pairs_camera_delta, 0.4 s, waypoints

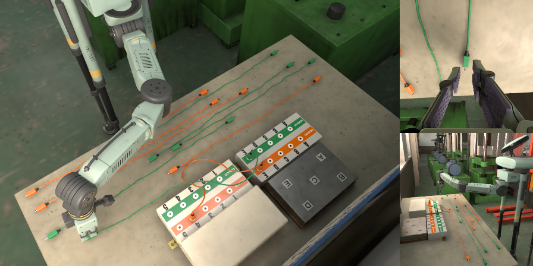R -330 281 920, -19 60 78, 53 73 -43, 21. Base. Camera 1009, 1 -52 -86

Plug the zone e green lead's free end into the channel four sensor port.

position x=+0 y=+26 z=+41 rotation rx=+0.2 ry=+2.3 rz=+3.5
